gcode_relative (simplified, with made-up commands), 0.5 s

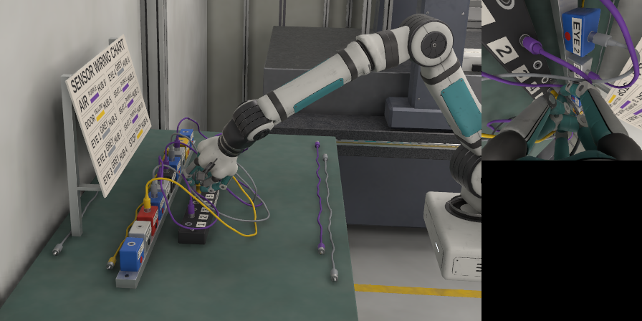R 728 69 84, 55 -37 -74, 17 -82 54, 22, tips 0 23 110, 9 -2 144, -16 -18 82, -5 8 144, -23 -7 146. Base. Camera 475 1664 738, 9 -93 -35, -100 -10 2

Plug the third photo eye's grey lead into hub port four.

G91 G1 X-3.3 Y1.3 Z-3.8 A-0.1 B3.1 C0.0 S18.8
